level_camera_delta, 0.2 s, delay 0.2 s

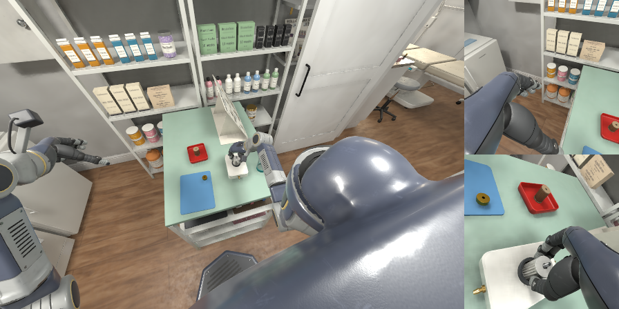R 24 682 502, 0 100 0, -83 -1 56, 25, tips 14 25 124, 23 66 125, 6 65 125, -10 43 56, -22 42 50. L -403 349 281, 29 81 51, 84 4 -54, 96, tips 15 12 123, 21 -106 124, 4 -106 125, -13 -107 122, -28 -104 102. Base. Head -36 52. Camera 760, 0 79 62, 100 0 0

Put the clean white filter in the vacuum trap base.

R501502500500500500502t500498500i500501500m501502500r500499500l501499500 L500500501500500500500 B500500500 E500499
